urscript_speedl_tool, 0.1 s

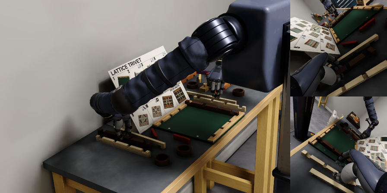R 305 803 1861, 0 100 0, -59 0 -81, 25, tips 15 26 124, 23 67 125, 7 67 125, -10 40 66, -21 39 60. L -140 840 1557, 0 100 0, -59 0 -81, 13, tips 15 -33 124, 24 -61 125, 7 -61 125, -10 -40 61, -21 -40 55. Base. Camera 866, -2 39 92, 100 6 0

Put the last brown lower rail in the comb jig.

speedl(in_tool([0.000, 0.000, 0.000, 0.00, 0.00, 0.00]), a=5) # right
rq_move(188) # right
set_thumb([0.000, 0.000, 0.000]) # right
set_index([0.000, 0.000, 0.000]) # right
set_middle([0.000, 0.000, 0.000]) # right
set_ring([0.000, 0.000, 0.000]) # right
set_little([0.000, 0.000, 0.000]) # right
speedl(in_tool([-0.001, 0.001, -0.072, 0.00, 0.00, 0.00]), a=5) # left
rq_move(255) # left
set_thumb([0.000, 0.000, 0.000]) # left
set_index([0.000, 0.000, 0.000]) # left
set_middle([0.000, 0.000, 0.000]) # left
set_ring([0.000, 0.000, 0.000]) # left
set_little([0.000, 0.000, 0.000]) # left
set_base([0.000, 0.000, 0.00])
